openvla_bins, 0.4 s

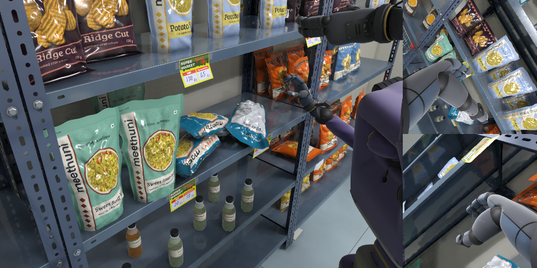R 357 -196 1312, -92 -15 -36, -1 -91 40, 54, tips 17 6 106, 26 76 107, 7 76 107. L 259 -243 666, -5 -44 90, 95 -31 -10, 83, tips 17 11 104, 26 -92 107, 7 -92 107. Camera 1547, -1 -89 -46

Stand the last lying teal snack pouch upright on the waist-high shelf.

108 171 109 195 157 94 144 128 134 128 128 123 127 128 125 128 128 128 128 128 128 128 255 128 128 128 128 128 128 128 128 128
